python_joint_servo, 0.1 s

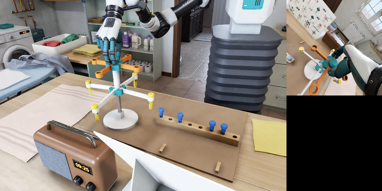R joints 37 49 86 47 -88 -2, 523 -529 293, -1 -1 -100, 100 -3 -1, 49, tips 15 15 124, 24 79 126, 6 79 125, -10 40 65, -21 39 60. Torso joints 463. Base. Camera 1229 -238 553, -84 -23 -49, -24 97 -4
arm.servo_j([0.646, 0.855, 1.495, 0.822, -1.533, -0.040])
arm.gripper.move(0.049)
arm.move_thumb(0.015, 0.015, 0.124)
arm.move_index(0.024, 0.079, 0.126)
arm.move_middle(0.006, 0.079, 0.125)
arm.move_ring(-0.010, 0.040, 0.065)
arm.move_little(-0.021, 0.039, 0.060)
torso.move(0.463)
base.move(0.000, 0.000, 0.000)

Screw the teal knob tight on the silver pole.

arm.servo_j([0.794, 0.854, 1.279, 1.049, -1.616, -0.534])
arm.move_index(0.024, 0.080, 0.125)
arm.move_ring(-0.010, 0.040, 0.066)
arm.move_little(-0.021, 0.039, 0.059)
